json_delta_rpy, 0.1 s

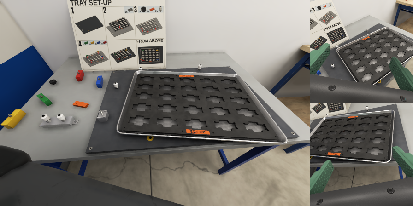R 332 -401 253, 77 46 -44, 49 -87 -4, 110. L 300 244 463, 85 -38 -36, -48 -84 -24, 110. Base. Camera 192 17 433, 66 15 -73, 22 -98 0

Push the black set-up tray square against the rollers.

{"right": {"position": {"x": 0.0, "y": 0.0, "z": 0.1}, "grip": 0.64}, "left": {"position": {"x": -0.1, "y": -0.1, "z": 0.1}, "grip": 0.64}}
